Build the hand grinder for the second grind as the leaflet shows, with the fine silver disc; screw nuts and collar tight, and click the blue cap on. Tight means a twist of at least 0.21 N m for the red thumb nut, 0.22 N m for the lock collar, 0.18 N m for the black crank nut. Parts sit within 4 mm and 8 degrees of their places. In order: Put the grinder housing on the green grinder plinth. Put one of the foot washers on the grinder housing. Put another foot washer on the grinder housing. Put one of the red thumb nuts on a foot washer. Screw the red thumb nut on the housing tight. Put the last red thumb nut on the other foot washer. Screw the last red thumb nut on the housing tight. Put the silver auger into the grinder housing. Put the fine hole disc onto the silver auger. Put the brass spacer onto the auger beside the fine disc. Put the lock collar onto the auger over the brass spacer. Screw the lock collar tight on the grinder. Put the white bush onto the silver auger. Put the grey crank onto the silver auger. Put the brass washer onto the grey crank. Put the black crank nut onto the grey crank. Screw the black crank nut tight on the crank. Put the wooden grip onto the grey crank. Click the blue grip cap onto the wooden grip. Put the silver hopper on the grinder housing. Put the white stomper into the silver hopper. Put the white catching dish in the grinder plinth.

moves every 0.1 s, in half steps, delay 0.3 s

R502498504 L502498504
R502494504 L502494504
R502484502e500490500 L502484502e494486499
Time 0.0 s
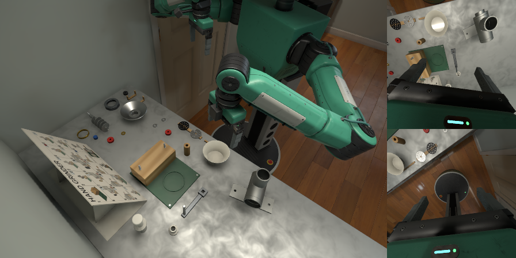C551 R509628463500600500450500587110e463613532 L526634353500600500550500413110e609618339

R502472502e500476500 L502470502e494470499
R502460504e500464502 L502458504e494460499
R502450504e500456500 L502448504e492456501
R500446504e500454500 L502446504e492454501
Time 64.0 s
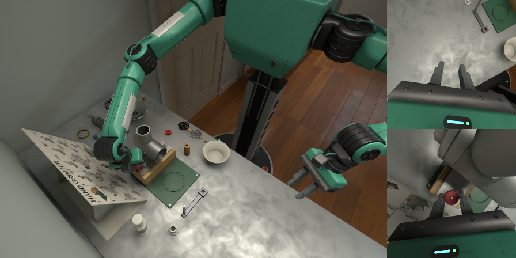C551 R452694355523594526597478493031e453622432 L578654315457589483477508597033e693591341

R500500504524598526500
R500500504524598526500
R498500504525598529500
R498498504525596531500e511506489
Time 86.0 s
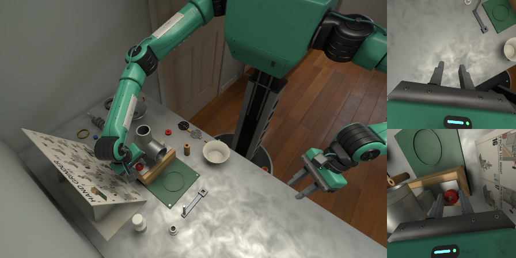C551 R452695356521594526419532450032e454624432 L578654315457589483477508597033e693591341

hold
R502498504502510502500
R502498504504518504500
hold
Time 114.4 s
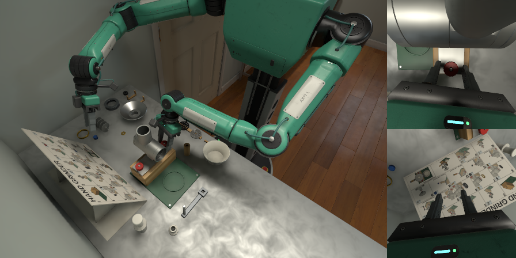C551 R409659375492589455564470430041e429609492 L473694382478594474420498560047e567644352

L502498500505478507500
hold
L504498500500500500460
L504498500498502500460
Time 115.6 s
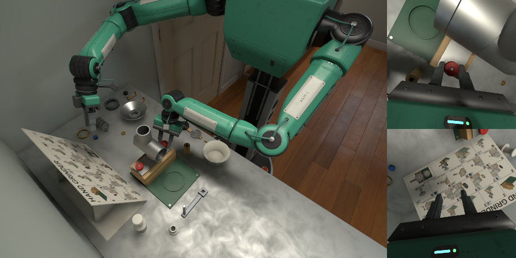C551 R409659375492589455564470430041e429609492 L473695382479594473412494547030e566639350

L502496502475602469500
L502496500475600469500
L502496500475600471500
L502496502475600471500
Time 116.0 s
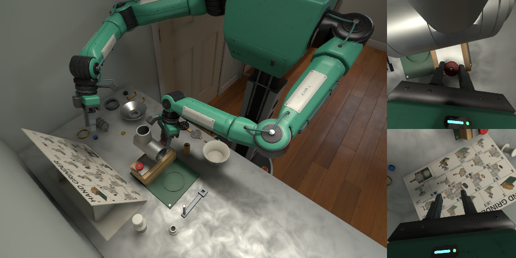C551 R409659374492589455564470430041e429609492 L473695382478594474469518593031e562628345

L502496502475602471500
L502496502474602473500
L502496502476602474500
L502498502477600472500
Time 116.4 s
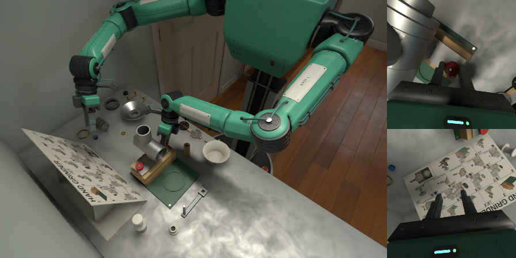C551 R409659374492589455564470430041e429609492 L473695382479594474545533583031e557617344

L502498502477600470500
L502498502477600470500
L504498502477600472500
L502498502477600472500
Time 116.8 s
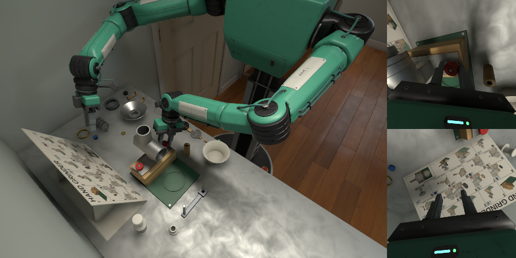C551 R409659375492589455564470430041e429609492 L473695382479594473593528522031e553607345

L502498502477600470500
L502496500477602470500
L502494500477602472500
L502492500475602471500
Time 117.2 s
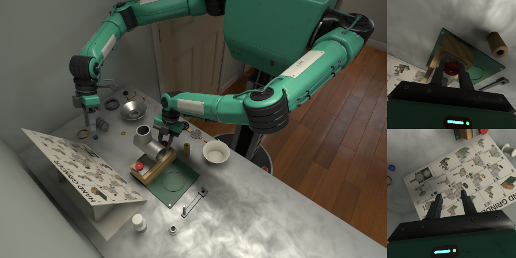C551 R409659374492589455564470430041e429609492 L473695382479594473586504449030e550598347

L502492502473600469500e486488515
L504496502473602471500e493498507
L504498502475602471500
L504498500475602471500
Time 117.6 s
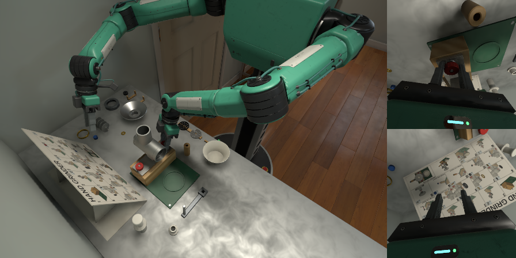C551 R409659374492589455564470430041e429609492 L473695381479594474526480406031e548593348

L504498500474594473500
L504498500483558484500
L504498500492522495500
hold
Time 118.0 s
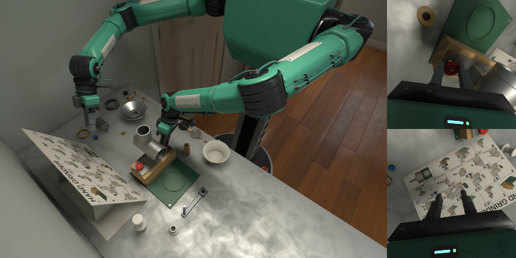C551 R409659375492589455564470430041e429610492 L473695381479594474452466419031e545588351

hold
L504498500500500500516
hold
hold
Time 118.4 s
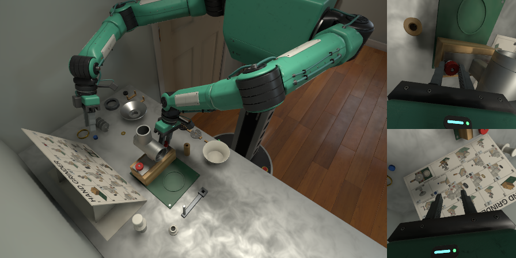C551 R409659374492589455564470430041e429610492 L473695381478594473444466425031e545587351

hold
L502498500500492502500
L502498500509458513500
L502498502518422524500
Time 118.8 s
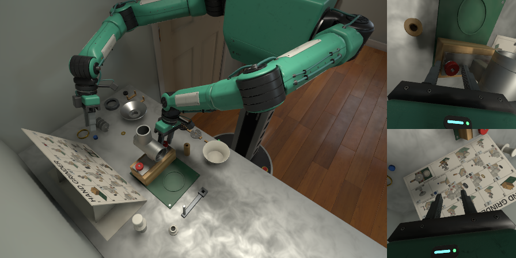C551 R409659375492589455564470430041e429610492 L473695381479594473444466425047e545587351

L504498500521404528500
L504498500523400528500
L504498498523400528500
L502498500523398528500
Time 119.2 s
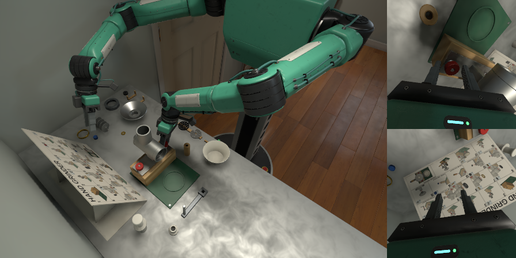C551 R409659375492589455564470430041e429610492 L473695382479594473491470405047e547591349

L502498500523398530500
L504500500523400530500
L504500500523400528500
L502498500521400528500
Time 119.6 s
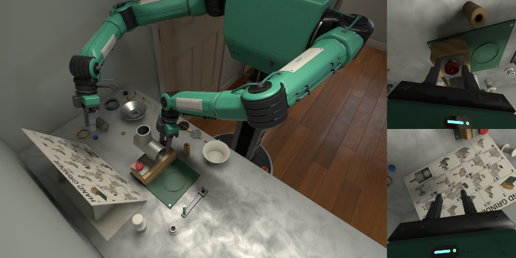C551 R409659374492589455564470430041e429610492 L473695382479594473563492423047e550599346

L502498500521400530500
L502498500523400530500
L502498500523400530500
L502498500523400528500
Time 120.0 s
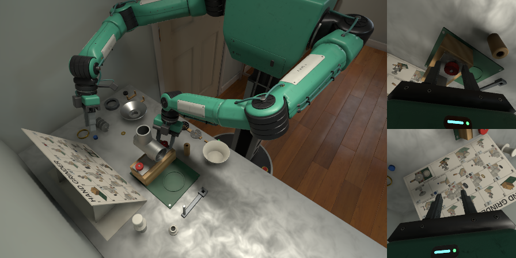C551 R409659374492589455564470430041e429610492 L473695382479594473598518488047e553607345

L502498500523400528500
L502498500521400530500
L504498500521400530500
L504498502523400528500
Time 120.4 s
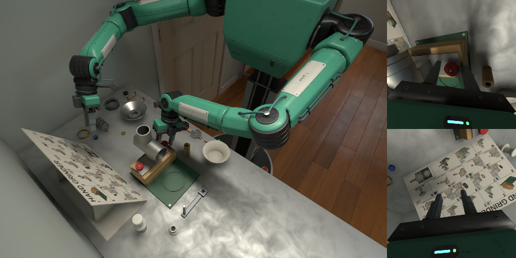C551 R409659374492589455564470430041e429610492 L473695382479594474572533561047e557617344

L504498500523400528500
L502498500521400528500
L502498500521400530500
L504498500521400530500
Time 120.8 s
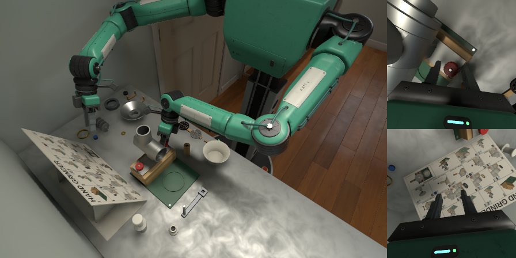C551 R409659375492589455564470430041e429610492 L473695382479594474504528596047e562628346

L504500500523400528500
L504498500523400528500e519558534
L502498500521400528500e511542529
L502498500519406528500e501514512
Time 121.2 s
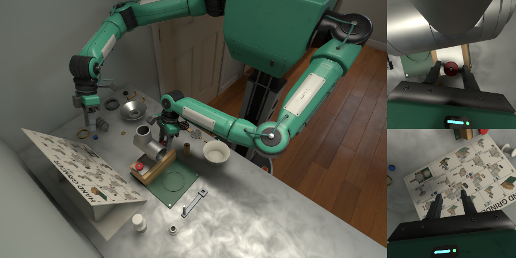C551 R409659375492589455564470430041e429610492 L473695382479594474433505574047e566639350

L502498500512440517500
Le496496500
hold
L504498500500500500460
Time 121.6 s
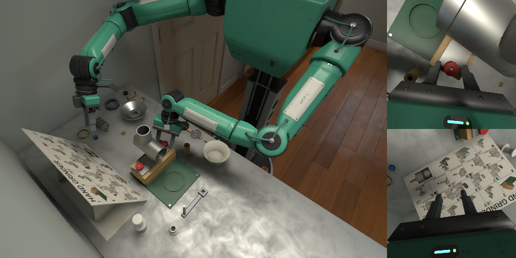C551 R409659375492589455564470430041e429610492 L473694381479594473403483519047e567645353

L504498500500500500460
L504498500500500500465
hold
L502498500498508500500
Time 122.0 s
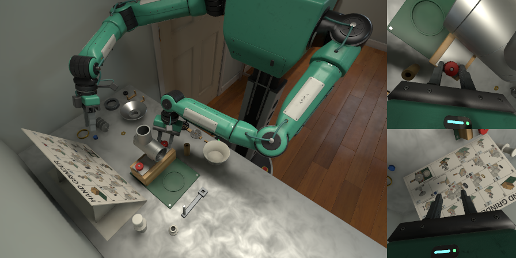C551 R409659374492589455564470430041e429610492 L473695381479594473403483518031e567644353

L502498500491542489500
L502498500482580478500
L502498502476596474500
L500496502477600472500
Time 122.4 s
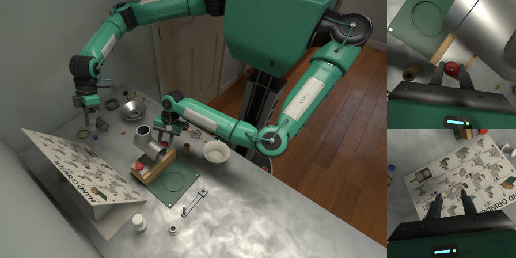C551 R409659374492589455564470430041e429610492 L473695381479594473406487531031e567642352

L502498502477602470500
L502498502475602469500
L502498502475600471500
L502498502475600471500
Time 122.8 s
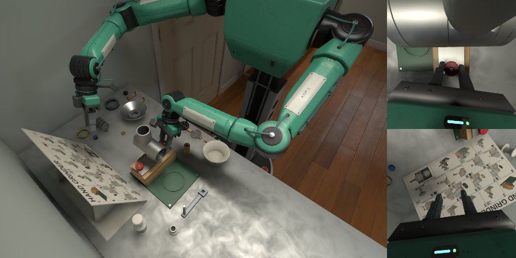C551 R409659374492589455564470430041e429610492 L473695382478594474451512586031e563631346

L502498502473602471500
L502498502475602471500
L502498502475602471500
L502498500475600471500
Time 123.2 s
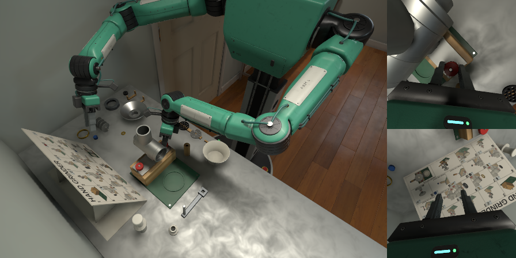C551 R409659374492589455564470430041e429610492 L473695382479594474526531591031e559620344

L502498500477600472500
L502498500479600470500
L502498500477602470500
L502498500477602472500
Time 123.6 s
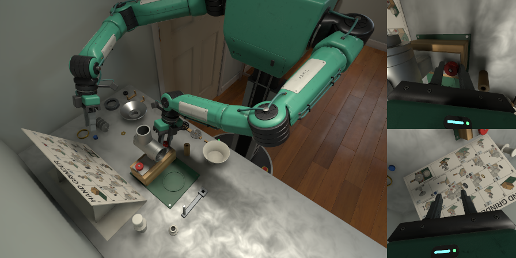C551 R409659375492589455564470430041e429610492 L473695382478594473586531541031e555610344

L502498500477602472500
L502498500475602471500
L500496498475600471500
L500496500477600472500
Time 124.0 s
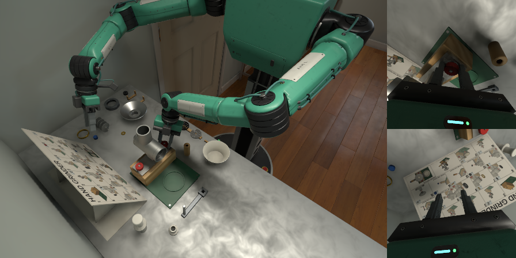C551 R409659375492589455564470430041e429610492 L473695382479594474593511466030e551601346

L500494500475602471500
L500494500473602471500e491490509
L502498502473602469500
L504498502475600469500
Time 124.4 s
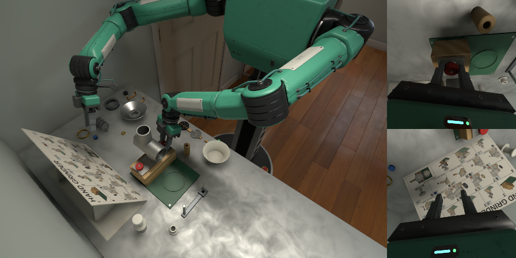C551 R410659374492589455564470430041e429610492 L473695381478594474545486412031e548593348

L502498500473602471500
L502498500474594475500
L502498500485558485500
L502498500493522493500
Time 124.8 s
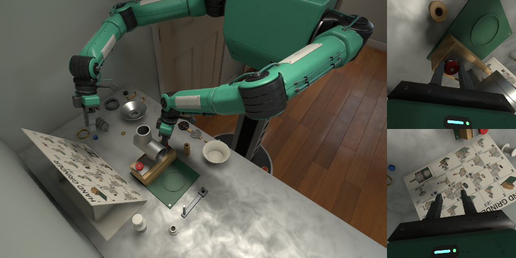C551 R409659374492589455564470430041e429610492 L473695382479594474467468411031e546589350

L502498500498504500500
hold
L502498498500500500516
hold
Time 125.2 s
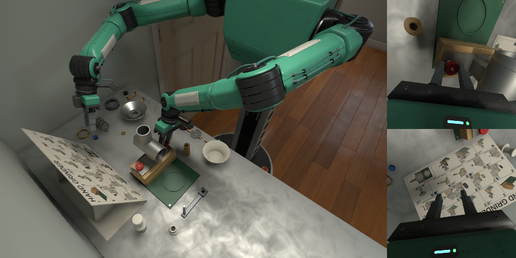C551 R409659374492589455564470430041e429610492 L473695382479594473444466425031e545587352

hold
hold
L504498502500492502500
L504498502509458513500
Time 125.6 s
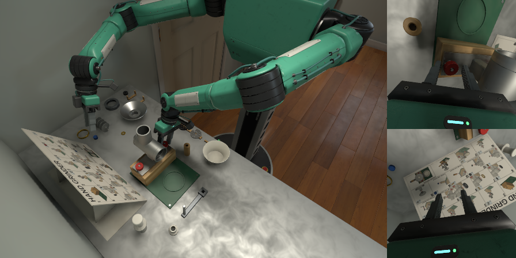C551 R409659375492589455564470430041e429610492 L473695381479594473443466425047e545587351

L504498502518422524500
L504500500521404528500
L502498500523400528500
L502498500523398528500
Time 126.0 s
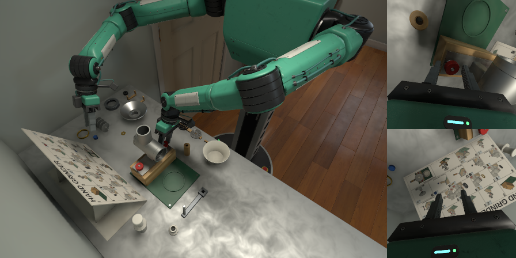C551 R409659375492589455564470430041e429610492 L473695382479594473472467410047e546590350

L500500500523398530500
L502500500523400530500e517546488
L504500498523400528500
L504500498523400528500
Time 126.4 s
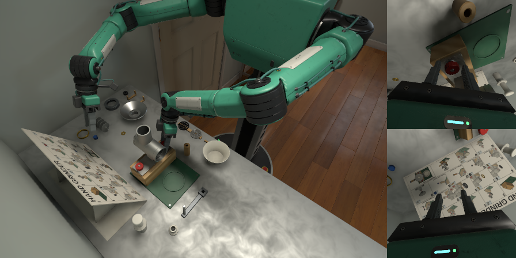C551 R409659374492589455564470430041e429610492 L473695382479594473548486413047e549596347

L504498500521400528500
L502496502521400530500
L504500502523400530500
L504500500523400530500
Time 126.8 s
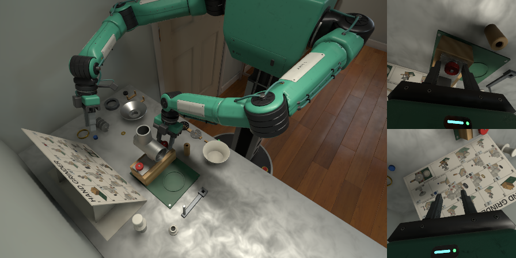C551 R409659374492589455564470430041e429609492 L473695382479594473594512469047e553605345

L504500500523398528500
L502500500523400528500
L502500500521400530500
L502498500521400530500
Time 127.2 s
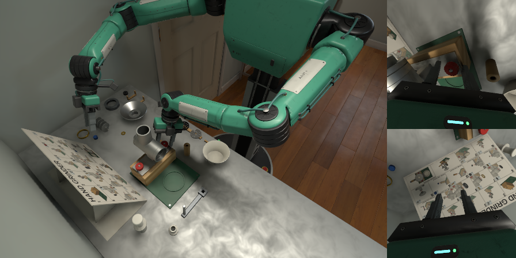C551 R409659375492589455564470430041e429609492 L473695382479594473584531544047e557615344

L504496502523400528500
L504498500523400528500
L502498498521400530500
L502498498521400530500
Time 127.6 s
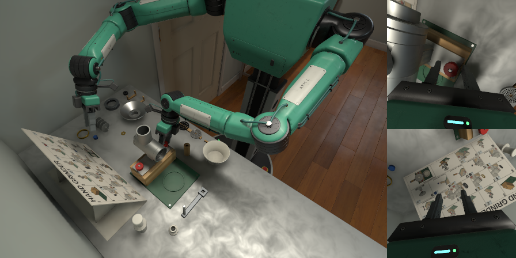C551 R409659375492589455564470430041e429609492 L473695382479594474523531592047e561626345

L502498498521400528500
L504500500523400528500
L502498500521400528500
L502498500521398528500e508536523
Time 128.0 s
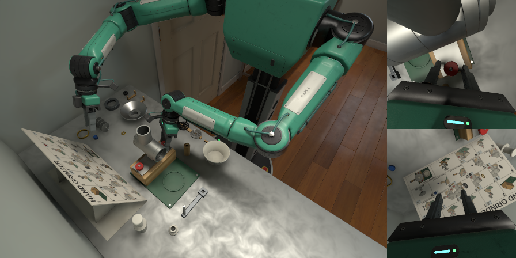C551 R409659375492589455564470430041e429609492 L473695382479594473448512584047e565637349

L504498502521406528500e503518512
L504498500512442517500
L504500500503480506500
hold
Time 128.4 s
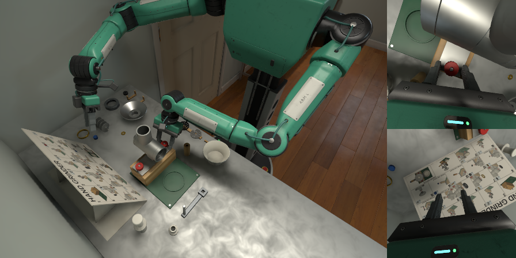C551 R409659375492589455564470430041e429610492 L473695381479594473405486527047e568645353

L502498500500500500460
L502498500500500500460
L502498500500500500460
L504498500500500500490
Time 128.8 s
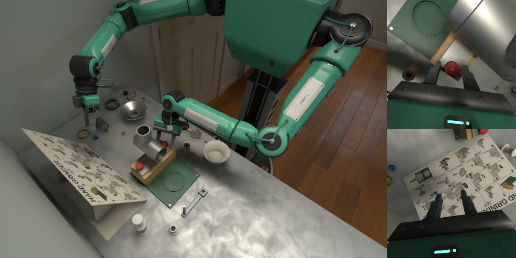C551 R409659375492589455564470430041e429609492 L473695381479594473403483518041e568645354

L502498500498508498490
L502498500491544489490
L502498500482580478500
L502498498476598474500
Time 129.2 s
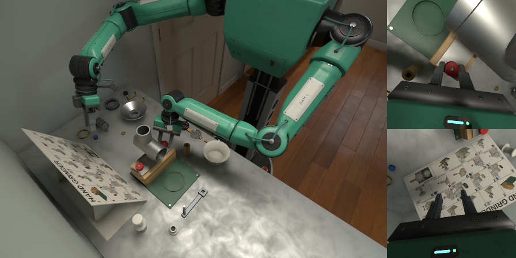C551 R409659375492589455564470430041e429610492 L473695381479594473403484520031e568645353

L502498500477604472500
L500496500475604471500
L500494500473602469500
L504496502473604469500
